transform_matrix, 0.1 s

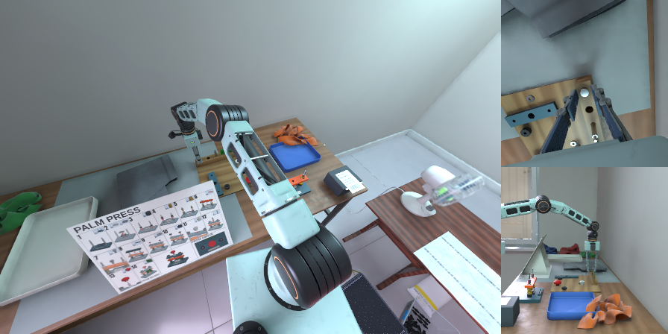R 651 267 63, 0 0 -100, 98 19 0, 32. Base. Camera -6 119 736, 62 -13 -78, -21 -98 0
matrix: -0.187 0.982 0.002 0.651 0.982 0.187 0.001 0.267 0.001 0.002 -1.000 0.063; gripper: 0.032
base: 0.000 0.000 0.000

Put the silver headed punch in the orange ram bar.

gripper: 0.000
